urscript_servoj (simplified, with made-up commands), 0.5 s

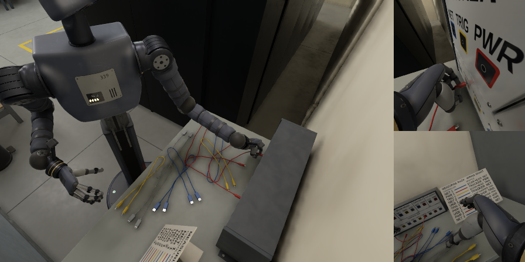R joints -43 7 9 138 74 -43 -2, 311 -116 243, 22 86 -46, 97 -14 20, 96, tips 15 -12 123, 21 106 124, 4 106 125, -13 107 122, -28 104 102. L joints -4 20 22 85 -23 -72 115, 386 612 47, 42 24 -88, 50 -87 0, 0, tips 12 -38 105, 18 -57 109, 7 -45 62, -10 -43 55, -22 -42 51. Torso joints 881. Base. Camera 778 25 979, -56 30 -77, 44 90 3
right: servoj([-0.7474, 0.1285, 0.1507, 2.4029, 1.2848, -0.7565, -0.0375])
right: rq_move(0)
right: set_thumb([0.015, -0.012, 0.123])
right: set_index([0.021, 0.106, 0.124])
right: set_middle([0.004, 0.106, 0.125])
right: set_ring([-0.013, 0.107, 0.122])
right: set_little([-0.028, 0.104, 0.102])
left: servoj([-0.0749, 0.3488, 0.3853, 1.4886, -0.4011, -1.2539, 2.0037])
left: rq_move(255)
left: set_thumb([0.012, -0.038, 0.105])
left: set_index([0.018, -0.057, 0.109])
left: set_middle([0.007, -0.045, 0.062])
left: set_ring([-0.010, -0.043, 0.055])
left: set_little([-0.022, -0.042, 0.051])
set_torso([0.881])
set_base([0.000, 0.000, 0.0000])

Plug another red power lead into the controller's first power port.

right: servoj([-0.7313, 0.1274, 0.1469, 2.3956, 1.2692, -0.7620, -0.0215])
left: servoj([-0.0325, 0.3620, 0.3704, 1.4555, -0.4061, -1.2386, 1.9998])
left: set_thumb([0.021, -0.058, 0.090])
left: set_index([0.024, -0.034, 0.090])
left: set_middle([0.007, -0.045, 0.063])
left: set_ring([-0.010, -0.044, 0.055])
set_base([0.000, 0.000, -0.0001])
